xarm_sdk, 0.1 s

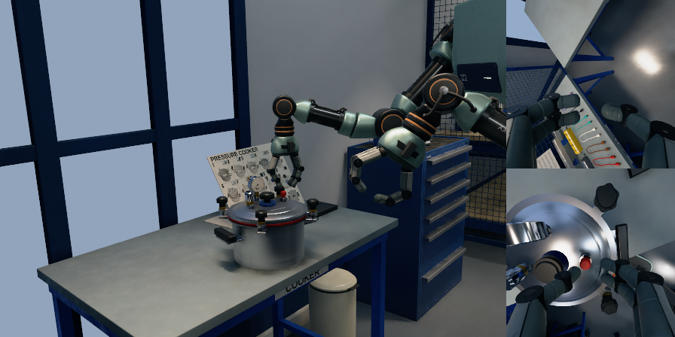R 594 -214 229, 0 -1 -100, -88 -47 0, 26, tips 0 -22 145, 12 21 146, -12 21 147. L 438 281 317, 58 0 -81, -81 0 -58, 25, tips 0 22 130, 12 -20 131, -12 -20 130. Base. Camera 598 1138 556, 7 -98 -20, -100 -6 -4
right.set_servo_cartesian([594.1, -214.4, 228.6, 180.0, -0.3, -61.7])
right.set_gripper_position(175)
right.move_thumb(0.0, -22.0, 145.4)
right.move_index(11.5, 20.9, 146.0)
right.move_middle(-11.5, 21.2, 146.9)
left.set_servo_cartesian([438.2, 281.2, 316.9, -144.5, -0.1, -90.2])
left.set_gripper_position(167)
left.move_thumb(0.0, 21.7, 129.9)
left.move_index(11.5, -20.4, 130.5)
left.move_middle(-11.5, -20.0, 130.1)
base.move(0.0, 0.0, 0.0)

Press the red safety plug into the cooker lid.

right.set_servo_cartesian([593.5, -215.0, 226.7, 180.0, -0.3, -61.7])
right.set_gripper_position(113)
right.move_thumb(0.0, -17.0, 145.4)
right.move_index(11.5, 16.9, 147.0)
right.move_middle(-11.5, 15.2, 146.9)
left.set_servo_cartesian([438.0, 281.4, 316.9, -144.5, -0.1, -90.2])
left.move_thumb(0.0, 22.4, 129.9)
left.move_index(11.5, -20.5, 130.4)
left.move_middle(-11.5, -20.1, 130.0)
base.move(0.1, -0.1, 0.0)
